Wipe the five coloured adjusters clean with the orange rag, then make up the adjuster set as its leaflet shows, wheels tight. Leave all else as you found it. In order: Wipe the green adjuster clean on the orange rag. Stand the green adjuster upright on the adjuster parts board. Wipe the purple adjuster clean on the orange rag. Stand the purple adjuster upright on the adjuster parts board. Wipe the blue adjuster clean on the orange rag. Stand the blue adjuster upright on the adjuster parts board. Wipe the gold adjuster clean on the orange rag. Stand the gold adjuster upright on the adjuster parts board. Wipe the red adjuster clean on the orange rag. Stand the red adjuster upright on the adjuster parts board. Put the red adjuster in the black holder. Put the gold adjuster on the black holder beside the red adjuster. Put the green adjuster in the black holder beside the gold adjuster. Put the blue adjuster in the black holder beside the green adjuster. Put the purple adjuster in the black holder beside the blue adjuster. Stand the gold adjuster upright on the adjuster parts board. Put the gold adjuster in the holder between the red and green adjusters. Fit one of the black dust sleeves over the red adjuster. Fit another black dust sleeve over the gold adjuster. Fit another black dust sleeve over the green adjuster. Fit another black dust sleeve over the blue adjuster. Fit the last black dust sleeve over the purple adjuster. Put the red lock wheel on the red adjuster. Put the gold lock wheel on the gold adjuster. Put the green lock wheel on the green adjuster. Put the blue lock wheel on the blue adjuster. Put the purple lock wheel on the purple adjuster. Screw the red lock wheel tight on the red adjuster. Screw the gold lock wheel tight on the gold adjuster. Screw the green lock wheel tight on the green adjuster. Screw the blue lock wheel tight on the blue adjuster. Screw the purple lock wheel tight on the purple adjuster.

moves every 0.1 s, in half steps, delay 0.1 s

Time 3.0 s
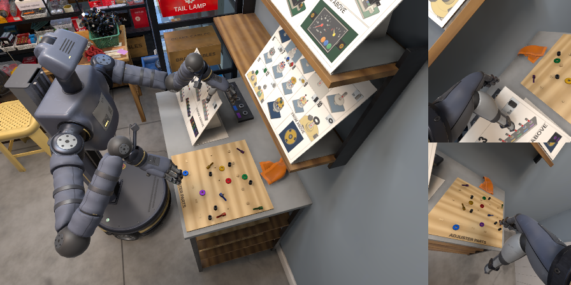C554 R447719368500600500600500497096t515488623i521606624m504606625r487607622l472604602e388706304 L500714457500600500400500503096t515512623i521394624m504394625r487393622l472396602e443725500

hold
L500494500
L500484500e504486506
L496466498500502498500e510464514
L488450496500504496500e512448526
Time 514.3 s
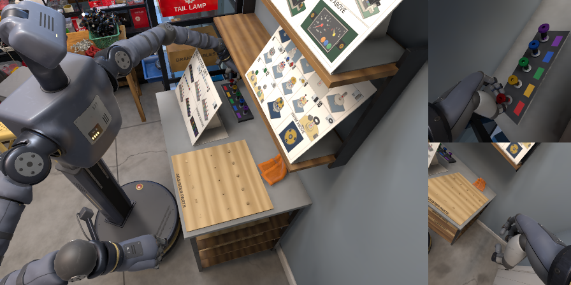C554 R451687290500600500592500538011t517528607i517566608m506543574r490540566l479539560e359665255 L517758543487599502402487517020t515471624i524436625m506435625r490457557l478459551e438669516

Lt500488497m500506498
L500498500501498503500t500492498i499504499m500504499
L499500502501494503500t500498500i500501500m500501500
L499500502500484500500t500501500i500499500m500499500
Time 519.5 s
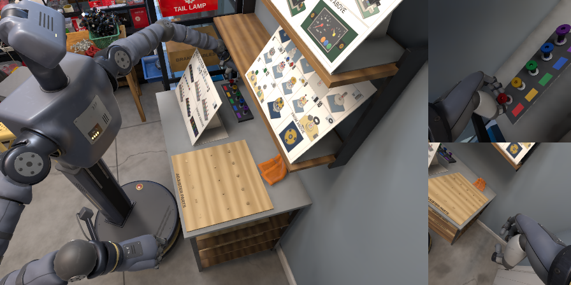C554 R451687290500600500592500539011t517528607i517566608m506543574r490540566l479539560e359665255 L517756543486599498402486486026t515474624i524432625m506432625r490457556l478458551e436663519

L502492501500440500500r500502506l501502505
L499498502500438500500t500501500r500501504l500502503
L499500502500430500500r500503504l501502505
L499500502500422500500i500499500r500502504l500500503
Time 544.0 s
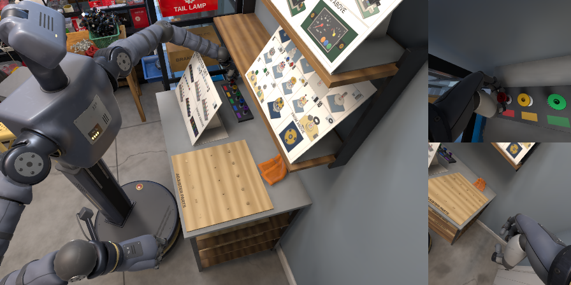C554 R451687290500600501592500539011t517528607i517566608m506543574r490540566l479539560e359665255 L517758543489599491424485437019t516469624i524435625m506436625r490460561l479460555e435666519

L501498498501566498500t500487496m500507498l500500498
L501498498500562500500t500489497i499506498m500506498r500499497l500500498
L501498498500562500500t500490497m500505498l500499498
L501498498500566500500m500505499r500499498
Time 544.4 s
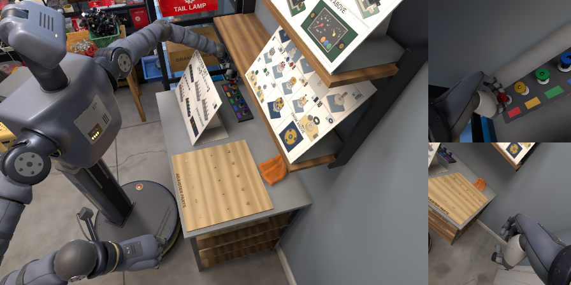C554 R451687290500600501592500538011t517528607i517566608m506543574r490540566l479539560e359665255 L517758543486599497404486478019t515470624i524435625m506436625r490459558l479460552e434667519

L499498497500570500500t500491498i499505499r500499498l500499499
L499500497500558500500l500499499
L499500497498532499500
Lr499499499
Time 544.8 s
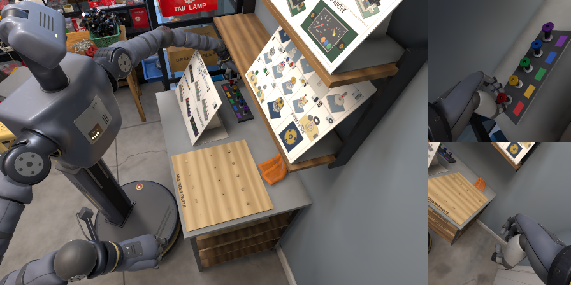C554 R451687290500600500592500538011t517528607i517566608m506543574r490540566l479539560e359665255 L517758542486599502402486516019t515470624i524435625m506436625r490458556l478459551e436674516

L499500497500502500500t500492498i500504499m500504499
Lt500493498m500503499
Lt500494498r500499500
Li499503500r500500501
Lt500494499i499503499l500500501
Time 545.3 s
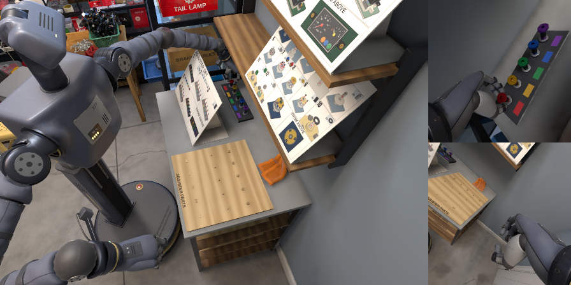C554 R451687290500600500592500538011t517528607i517566608m506543574r490540566l479539560e359665255 L517758542487599502402486517020t515470624i524435625m506436625r490457556l478458551e436674516

L497500501t500493499
hold
L499498502
Lt500494498
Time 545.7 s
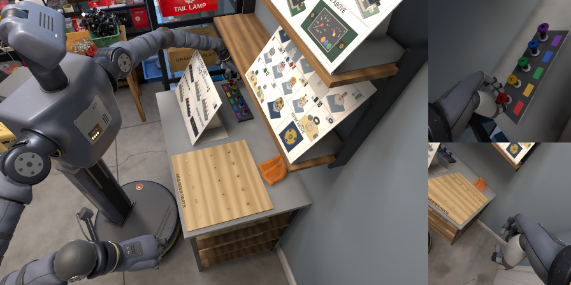C554 R451687290500600500592500538011t517528607i517566608m506543574r490540566l479539560e359665255 L517758542486599502402486517020t515470625i524435625m506436625r490457557l478458552e436674516

Lm500502499
Lt500496499i500502500
L498500499500494500500t500498500i500501500m500501500
L498500499500486500500t500501500i500499500m500499500
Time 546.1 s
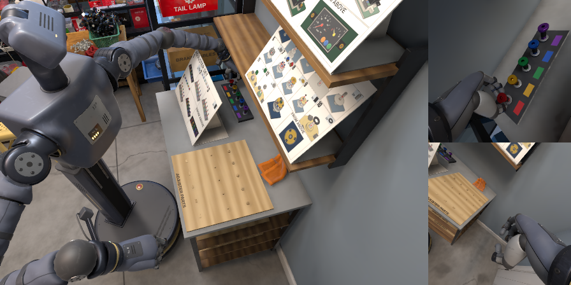C554 R451687290500600500592500538011t517528607i517566608m506543574r490540566l479539560e359665255 L517758543486599502402486515021t515471624i524434625m506436625r490457557l478458552e436674516

L500496500500468500500t500502500i500498500m500498500
L499490502500448500500t500503500i500497500m500497500
L499486502500438500500t500503500i500496500m500497500
L499488502500438500500t500503500i500498500m500497500r500500502l500500501
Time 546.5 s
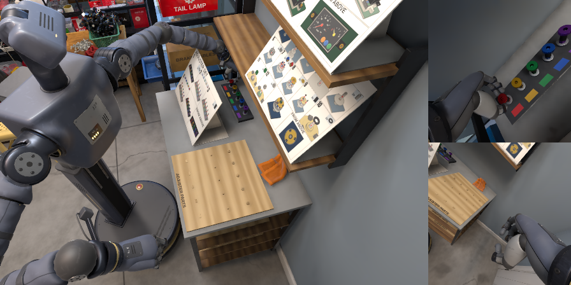C554 R451687290500600500592500539011t517528607i517566608m506543574r490540566l479539560e359665255 L517756543486599498403486483027t515474624i524431625m506433625r490457557l478458552e434666519

L502492501500438500500r500503503l501502503
L502496501500436500500r500502506l501503504
L499500502499428502500r500501505l501501505
L499500504500418500500r500500504
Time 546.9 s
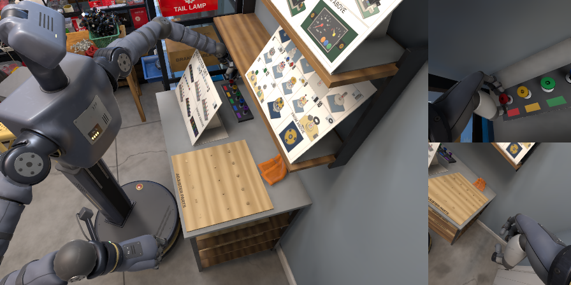C554 R451687290500600500592500539011t517528607i517566608m506543574r490540566l479539560e359665255 L517755543488599491421485440030t515476624i524430625m506431625r490460562l478461556e434664519

L499500502500408500500l500499503
L497500501500400500500r500500502l500500502
L497502501500396500500r500500502
L497506501500394500500
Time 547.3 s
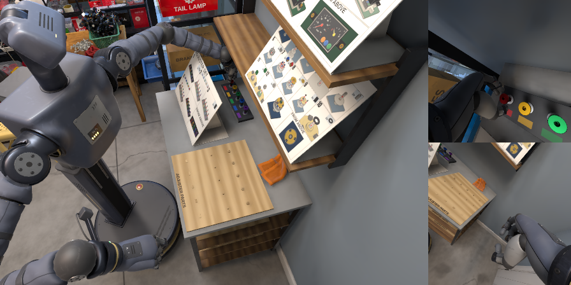C554 R451687290500600500592500539011t517528607i517566608m506543574r490540566l479539560e359665255 L517755543497599486479486403030t515476624i524430625m506431625r490460565l478460559e439671516

L496512499500394500500
L497514497499394502500
L498512495499418502500
L498508495499458502500
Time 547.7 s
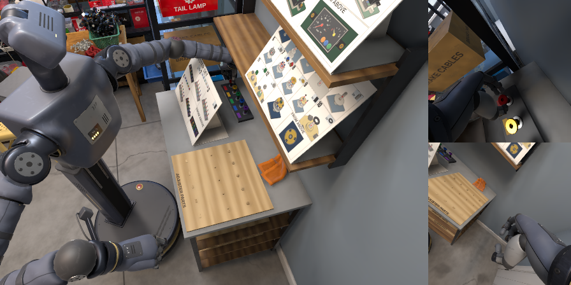C554 R451687290500600500592500538011t517528607i517566608m506543574r490540566l479539560e359665255 L517758543507599487547485413030t515476624i524430625m506431625r490460566l478460559e451682504

hold
hold
L498500499
L501500498500502500500t500495500i500505500m500505500
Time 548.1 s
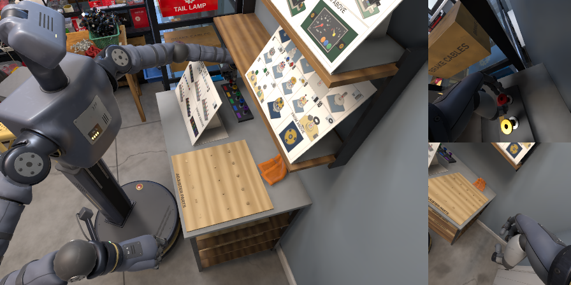C554 R451687290500600500592500539011t517528607i517566608m506543574r490540566l479539560e359665255 L516758543508599488552486416030t515476624i524430625m506431625r490460566l478460559e452682502

L501500498500506500500
L500500500500530500500i499505500e478486526
L501500503500568500500t501492498i499504499m500503499
L501500503500596500500t501484495i499507498m500506497r500500497l501500498
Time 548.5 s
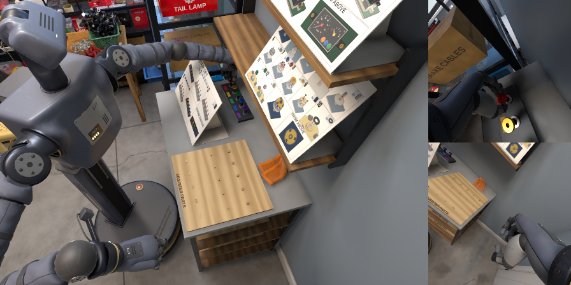C554 R451687290500600501592500539011t517528607i517566608m506543574r490540566l479539560e359665255 L517758543504599487530486406022t515472625i524435626m506435625r490460566l478460559e447680508

L502500501498604499500t502481494i499508497m499507497
L503498499498606499500t501485495r500500497l501499497
L503498497500606500500t501486496i499509498r500500497
L503498497500600500500l500500498
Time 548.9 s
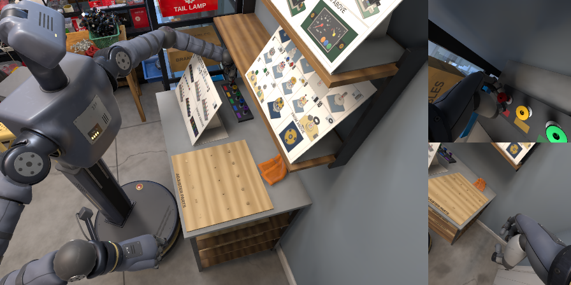C554 R451687290500600501592500539011t517528607i517566608m506543574r490540566l479539560e359665255 L516758543493599488456486411019t515469624i524434625m505436625r490460562l479460556e437670517

L503498497498590499500r500500497l500500498
L503498499499580497500t500487497l500500498
L503498499499570497500t500489497i498507498m501506498r500499497l500499498
L503498499501564498500t500491498i498506498m501504499r500499497l500499498
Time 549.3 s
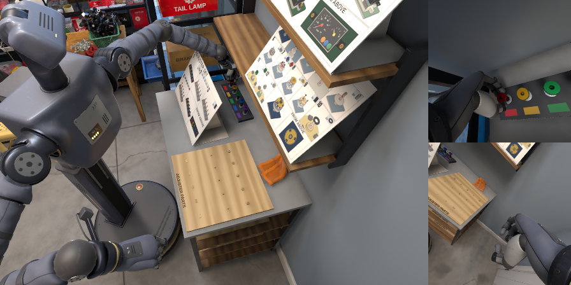C554 R451687290500600501592500538011t517528607i517566608m506543574r490540566l479539560e359665255 L517758543487599493414486452019t515469624i525435625m505436625r490460559l478459554e434666519

L501498498500562500500t499493498i499505498m501503499l500499498
L501500498500564500500t499494499i499504499r500499498l500499498
L501500498500568500500t499496499m500502500
L499500497500568500500t500494498r500498500
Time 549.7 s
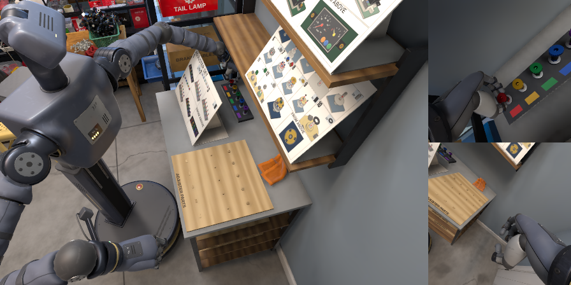C554 R451687290500600501592500538011t517528607i517566608m506543574r490540566l479539560e359665255 L517758543486599500401486496020t515471624i524435625m506436625r490458556l478458551e434671518

L499500497498546499500t500494498l501501500
L499500497498520499500t500495499i499503499m500502499r500499501l501501501
Lm500503499r500500501
Lt500493499i499504499
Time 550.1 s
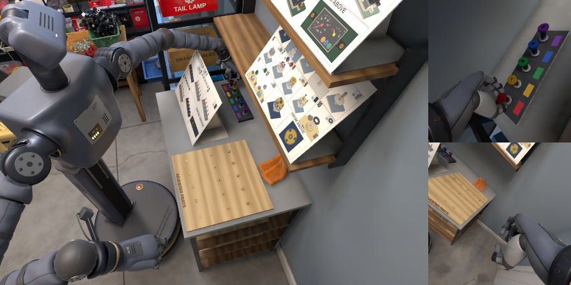C554 R451687290500600500592500538011t517528607i517566608m506543574r490540566l479539560e359665255 L517758542486599502402486517020t515471624i524435625m506436625r490457557l479459552e436675516

Lt500492498m500503499r500500499
Lt500494498i500503499
L499500502502494501500t500498500i500501500m500501500r500500499
L499500502502486501500t500501500i500499500m500499500r500500501
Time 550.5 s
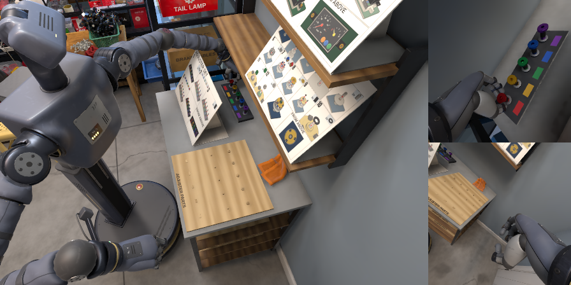C554 R451687290500600500592500538011t517528607i517566608m506543574r490540566l479539560e359665255 L517758542486599502402486515021t515471624i524435625m506436625r490457557l479459552e435675516

L499494502500466500500t500502500i500498500m500498500
L499490502500444500500t500503500i500497500m500497500
L499486502500436500500t500503500i500497500m500497500
L500488500500436500500t500503500i500498500r500501502l500501502
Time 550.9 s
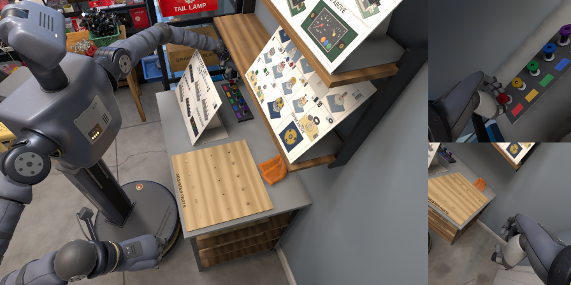C554 R451687290500600500592500538011t517528607i517566608m506543574r490540566l479539560e359665255 L516757543486599497403485481027t515474625i524432625m506432625r490457558l479459552e433667519

L502492501500438500500m500498500r500500503l500500503
L502498501500436500500r500502506l500501503
L499502502500428500500
L499500502500416500500l500500502
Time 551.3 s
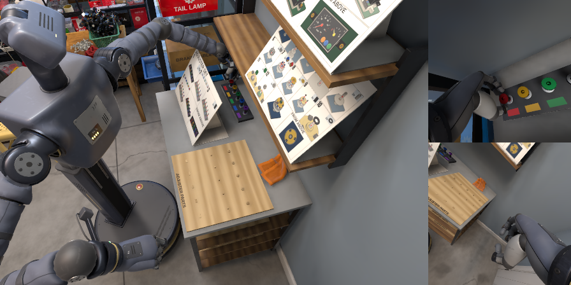C554 R451687290500600500592500538011t517528607i517566608m506543574r490540566l479539560e359665255 L517756543488599491423485439030t515476624i524431625m506431625r490459563l478460555e434665519

L499500502501406498500r500500502l500500502
L499498504501400498500r500500502
L497502501500396500500l500500502
L497506501499394502500
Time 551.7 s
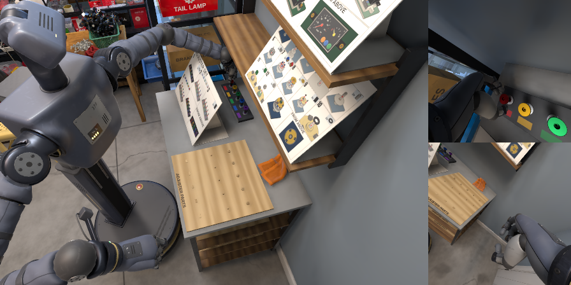C554 R451687290500600500592500539011t517528607i517566608m506543574r490540566l479539560e359665255 L517755543498599486482486403030t515476624i524431625m506430625r490460566l478460558e439672515

L496512499499394502500l501501502
L496514499500396500500
L495512496499422502500
L498506495499462502500
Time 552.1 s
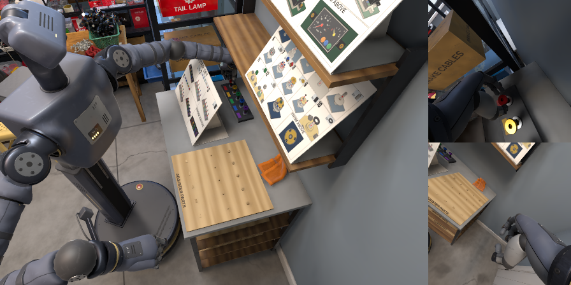C554 R451687290500600500592500538011t517528607i517566608m506543574r490540566l479539560e359665255 L517758543507599488548486414030t515476624i524431625m506430625r490460566l479461560e451683503

hold
hold
hold
hold
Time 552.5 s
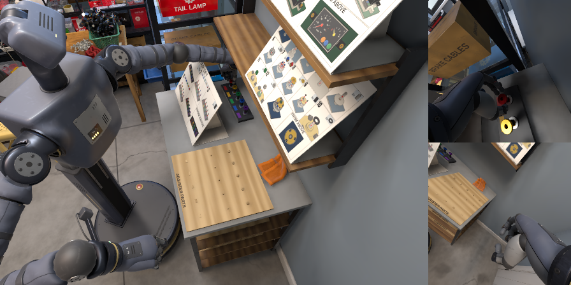C554 R451687290500600500592500539011t517528607i517566608m506543574r490540566l479539560e359665255 L516758543508599488552486416030t515476624i524431625m506430625r490460566l479461560e453683502

Lt500499500i500501500m500501500
L500500500500504500500t500495500i500505500m500505500
L500500500500514500500
L499500502500548500500t501496499i500502499m500502499
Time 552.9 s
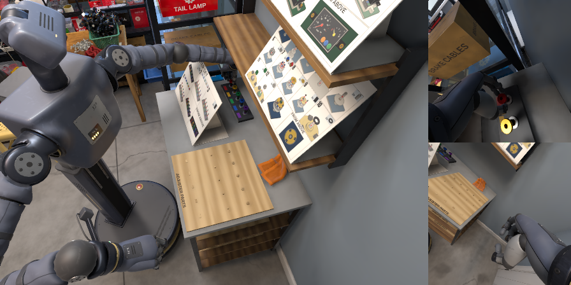C554 R451687290500600501592500538011t517528607i517566608m506543574r490540566l479539560e359665255 L516758543507599488549486414023t515472625i524434625m506434625r490460566l479461560e451683503

L502500501500584500500t501487497i499506499m500505498r500500498l500500498e440466559
L502500501500602500500t502480494i498509498m500508497r500500497
L500500500498606499500t502479493i498511497m500510496l501500497
L503498499498606499500t501482494m500509497r500500497
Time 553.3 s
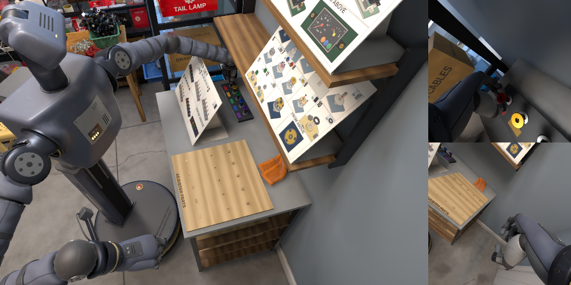C554 R451687290500600501592500539011t517528607i517566608m506543574r490540566l479539560e359666255 L517758543498599486484486402018t516469624i524435625m506435625r491460564l479461557e439675514

L503498497500604500500t500486495i499509497m500508497r500500497l501500497
L503500497500594500500t500488496i499507498m500507497
L501500498498584499500t500490497i499506498m500505498r499500497l500500498
L501498498498576499500t499490497r499500497l500500498
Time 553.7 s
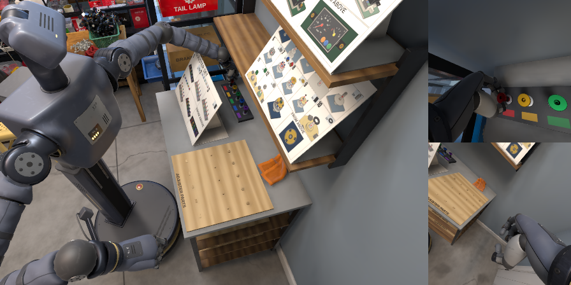C554 R451687290500600501592500539011t517528607i517566608m506543574r490540566l479539560e359666255 L517758543489599491425485435019t516469624i524435625m506436624r491460560l479461554e434667519

L501498498501568498500l500500498
L501498498501564498500r500499498l500499498
L500498500498562499500t500489497r500499498
L501498498498566499500
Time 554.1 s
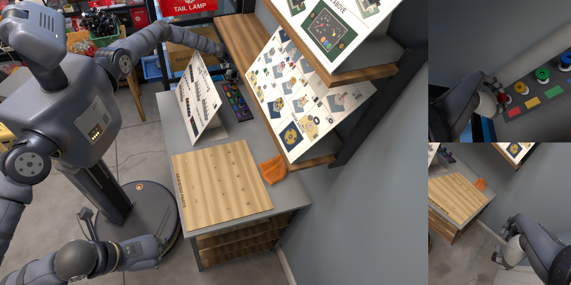C554 R451687290500600501592500538011t517528607i517566608m506543574r490540566l479539560e359666255 L517758543486599497404486478019t515470624i524435625m506436624r490459558l479460552e433669519

L499500497500572500500r500499499l500499499
L499500497500560500500
L499500497500532500500r500498499l500499499
hold
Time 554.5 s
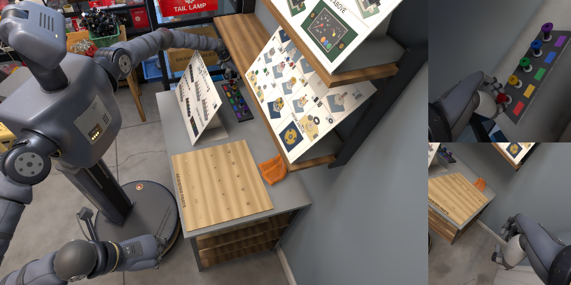C554 R451687290500600500592500538011t517528607i517566608m506543574r490540566l479539560e359666255 L517758542486599502402486516019t515470624i524435625m506436624r490458556l478459551e435676516

hold
L498500499500494500500t500491498i499505499m500504499
L499500502500484500500t500497500i500502500m500501500
L499494502500464500500t500501500i500499500m500499500
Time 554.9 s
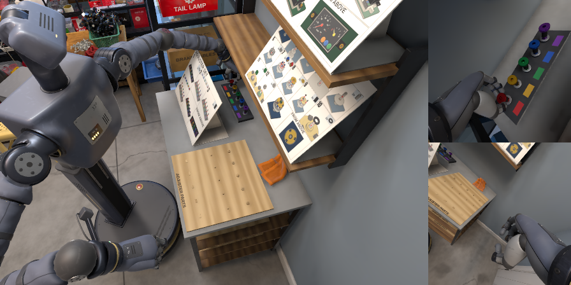C554 R451687290500600500592500538011t517528607i517566608m506543574r490540566l479539560e359666255 L517758542486599501402486512020t515470624i524435625m506435625r490457556l478459551e435675517

L499488502500444500500t500502500i500498500m500498500
L499488502500436500500t500503500i500497500m500497500
L499490502500436500500
L501492503500436500500m500499500r500501501l500500501
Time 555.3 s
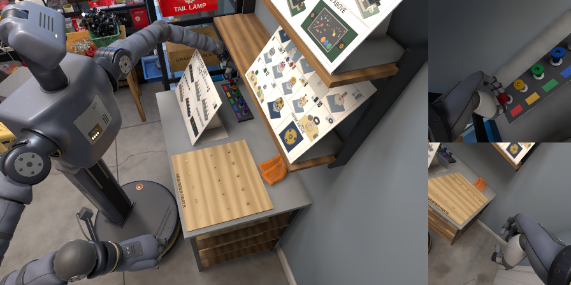C554 R451687290500600500592500539011t517528607i517566608m506543574r490540566l479539560e359666255 L517756543486599496406486470026t515473624i524432625m506432625r490457556l478459551e433666519

L501496503500434500500t500502500m500499500r500501502l500500503
L499500502500426500500r500502506l500501503
L497500501500416500500i500499500r500501505l501502506
L497500501500406500500t500501500l500501503
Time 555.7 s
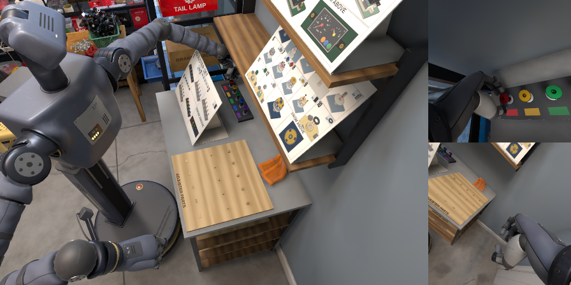C554 R451687290500600500592500539011t517528607i517566608m506543574r490540566l479539560e359666255 L516756543490599489435485426028t515475624i524432625m506431625r490459561l478460555e434666519

L499498502500400500500r500500502l500500503
L500502500500396500500r500500502l500500502
L497508501500394500500
L496512499500394500500r500500502
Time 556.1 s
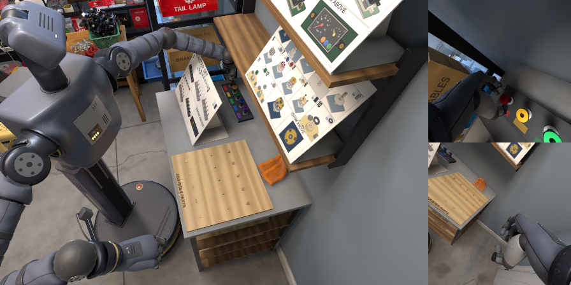C554 R451687290500600500592500538011t517528607i517566608m506543574r490540566l479539560e359666255 L517756543501599486503486401029t515475624i524431625m506431625r490459564l478460558e441677513

L496514499499396502500r500500502l501500501
L498512495499426502500
L498508493499468502500
Lr500500501l500501501
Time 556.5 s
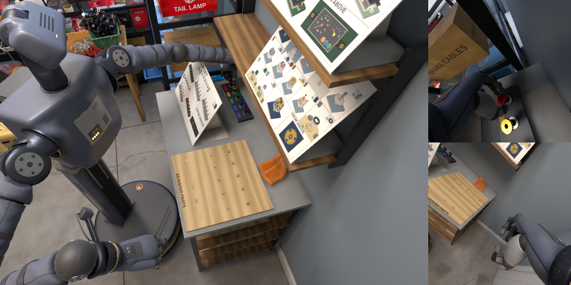C554 R451687290500600500592500538011t517528607i517566608m506543574r490540566l479539560e359666255 L517758543508599488552486416029t515475624i524431625m506431625r490459565l479460559e452684502

hold
hold
L500500500
hold
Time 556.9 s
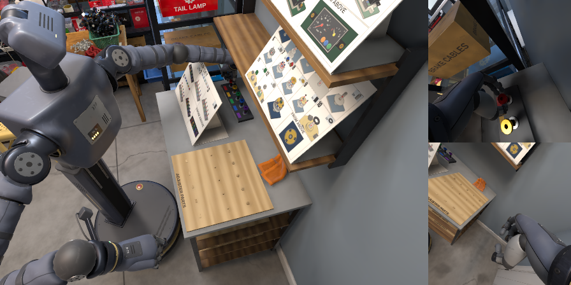C554 R451687290500600500592500538011t517528607i517566608m506543574r490540566l479539560e359666255 L516758543507599488552486416029t515475624i524431625m506431625r490460566l479461560e452684502

hold
hold
L500500500500504500500t500498500i500501500m500501500
L500500500500514500500t500495500i500505500m500504500
L502500501500548500500
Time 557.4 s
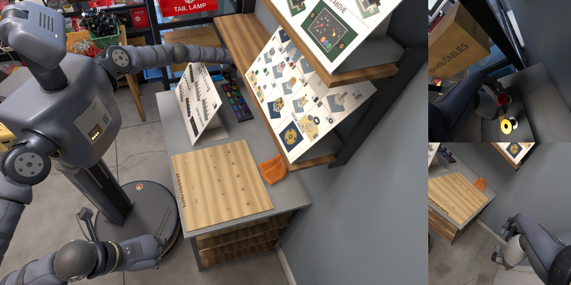C554 R451687290500600500592500538011t517528607i517566608m506543574r490540566l479539560e359666255 L516758543507599488550486414028t515474624i524431625m506432625r490460566l479461560e451684503

L502500501500582500500t500499500i499500500m500499500
L502498501500600500500t501493498i499503499m500502499r500500499l500500499
L502498501500606500500t502484495i499507498m500506498r500500497l501500497e447444551
L503498499498606499500t502477492i499512497m500511496
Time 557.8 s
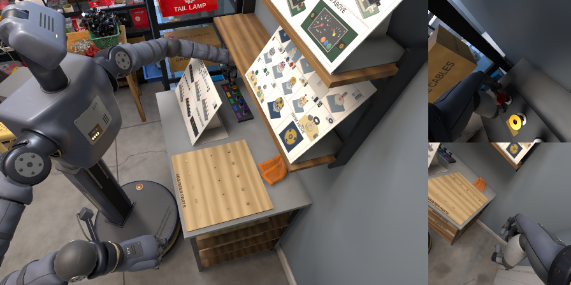C554 R451687290500600501592500539011t517528607i517566608m506543574r490540566l479539560e359665255 L517758543499599486493486401021t515470624i523434625m506434625r490460566l479461559e439676514

L503498497498604499500m500511496r500500497l501499497
L503498497499594497500r500500497l501500497
L503498497499584497500t501482494
L501500498498574499500t501484495i498509497m500509497r500500497l500500498
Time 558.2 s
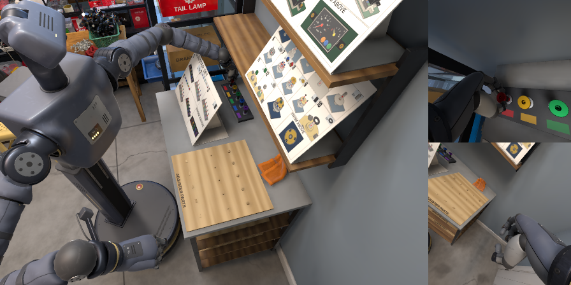C554 R451687290500600501592500539011t517528607i517566608m506543574r490540566l479539560e359665255 L517758543490599490430486430018t515468623i524435625m506435624r491460562l480461555e434668519

L501500498500568500500t501486495m500508497r499500497l500500498
L501500498500564500500t501488497i498507498m500507498l500500498
L501498498498564499500t501489497i499506498m500506498r500499497l500499498
L501498498498566499500r500499498
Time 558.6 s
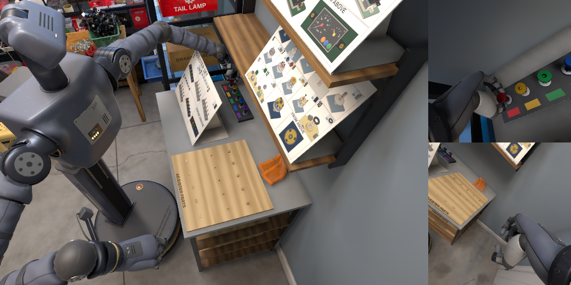C554 R451687290500600501592500538011t517528607i517566608m506543574r490540566l479539560e359665255 L517758543486599496405485472019t515469624i524436625m506435624r490460559l479461553e433670518

L499500497501572498500
L499500497501560498500i499505499r500499499l500499499
L498500499500530500500
hold
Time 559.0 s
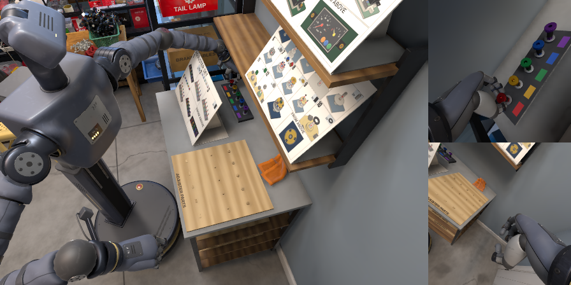C554 R451687290500600500592500538011t517528607i517566608m506543574r490540566l479539560e359665255 L517758542487599502402486515019t515469624i524435625m506435624r490459557l479459551e435677516

Lt501489497r499499499l500499500
Lm500505499
L500500500500498500500t500495498i499503499m500503499r500499500
L500500500500492500500t499500500i500501500m500501500r501501500l500501500
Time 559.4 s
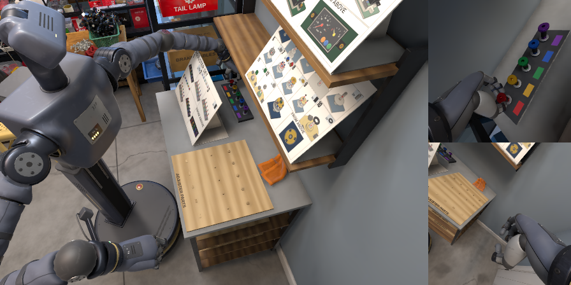C554 R451687290500600500592500538011t517528607i517566608m506543574r490540566l479539560e359665255 L517758542486599502402486516019t515469624i524435625m506435625r490458556l478458551e435677516

L499498502500476500500t500501500i500498500m500499500
L499492502500452500500t500502500i500497500m500497500
L499488502500438500500t500502500i500497500m500497500
L500486500500436500500i500498500
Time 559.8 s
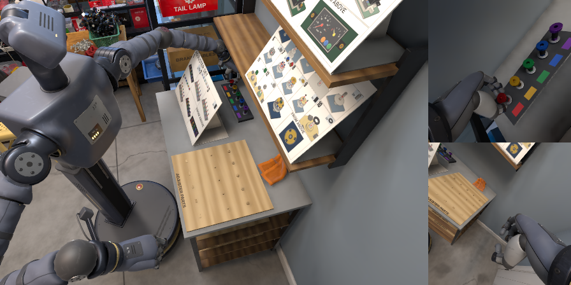C554 R451687290500600500592500539011t517528607i517566608m506543574r490540566l479539560e359665255 L517757543486599499401486492024t515472624i524433625m506433625r491459556l478459551e433670519

L500490500500436500500t500503500r500501502l501500501
L499494502500436500500r499499504l501501505
L499500502500432500500r499501505l500500504
L499500502500420500500i500499500l500501503
